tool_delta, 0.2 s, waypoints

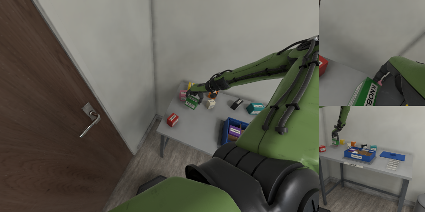R 214 551 483, -1 100 0, -77 -1 64, 47, tips 15 4 124, 15 89 125, 7 44 66, -10 42 59. Base. Head -25 52. Camera 674, 0 79 61, 100 0 0

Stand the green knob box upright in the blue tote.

R502498459500499500486t500506500i500495500m500500500r500500500 B500500500
